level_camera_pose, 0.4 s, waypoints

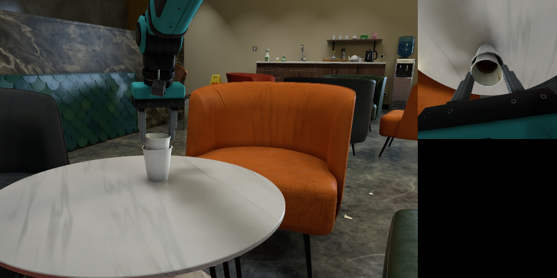R -118 159 773, -6 98 17, -93 0 -36, 56. Camera 818, 0 21 98, 100 -1 0
R471540443494598517407500464056

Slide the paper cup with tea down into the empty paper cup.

R471541443494598516407500464055
